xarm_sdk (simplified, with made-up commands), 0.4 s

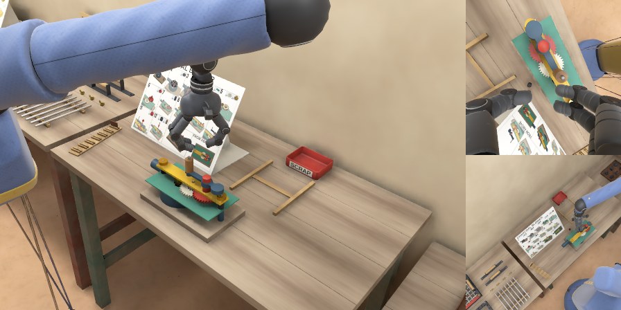R 587 -216 183, -4 2 -100, -91 42 4, 36, tips 0 -30 159, 15 29 160, -15 29 160. Base. Camera -59 -1086 889, 55 62 -56, 76 -65 4
arm.set_servo_cartesian([587.3, -215.6, 182.8, 177.5, -0.2, -115.0])
arm.set_gripper_position(203)
arm.move_thumb(0.0, -30.4, 159.0)
arm.move_index(15.2, 28.7, 160.1)
arm.move_middle(-15.2, 28.5, 159.6)
base.move(0.0, 0.0, 0.0)

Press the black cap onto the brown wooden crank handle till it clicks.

arm.set_servo_cartesian([609.7, -209.5, 173.3, 177.6, 0.0, -132.1])
arm.set_gripper_position(206)
arm.move_thumb(0.0, -30.3, 159.1)
arm.move_index(15.2, 28.8, 160.1)
arm.move_middle(-15.2, 29.0, 159.5)
